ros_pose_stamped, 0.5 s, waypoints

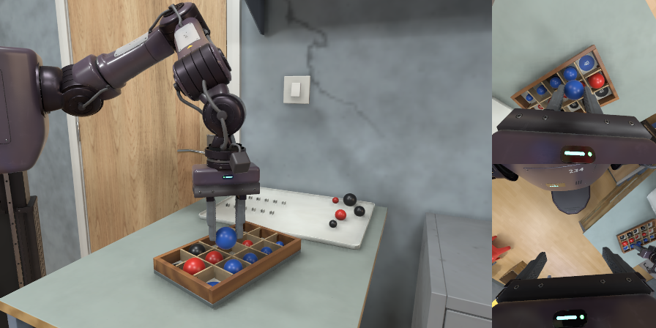R 308 16 470, 0 0 -100, 0 100 0, 110. L 488 438 92, -1 0 -100, -23 -97 0, 37. Base. Camera 1013 221 336, -88 43 -21, 44 90 1
right_pose: {position: {x: 0.3079, y: 0.0161, z: 0.4697}, orientation: {x: 0.000, y: -1.000, z: 0.000, w: 0.001}}
right_gripper: {position: 0.1100}
left_pose: {position: {x: 0.4881, y: 0.4383, z: 0.0920}, orientation: {x: -0.993, y: 0.115, z: 0.003, w: 0.001}}
left_gripper: {position: 0.0369}
base: {forward: 0.0000, left: 0.0000, turn_left: 0.000}

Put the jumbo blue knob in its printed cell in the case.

right_pose: {position: {x: 0.3072, y: 0.0164, z: 0.4698}, orientation: {x: 0.000, y: -1.000, z: 0.000, w: 0.001}}
left_pose: {position: {x: 0.5228, y: 0.4015, z: 0.0776}, orientation: {x: -0.993, y: 0.120, z: 0.000, w: -0.001}}
left_gripper: {position: 0.0269}
base: {forward: 0.0000, left: -0.0001, turn_left: 0.000}
